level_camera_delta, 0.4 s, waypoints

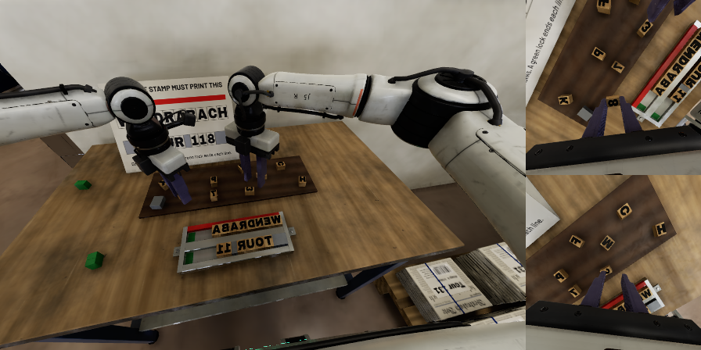R -25 382 353, 2 100 -3, 84 -3 -55, 37. L -222 382 295, -1 100 1, 79 1 -61, 29. Base. Camera 465, 0 72 70, 100 0 0

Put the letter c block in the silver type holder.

R563510587502442502500 L565510409498555500494 B500500500
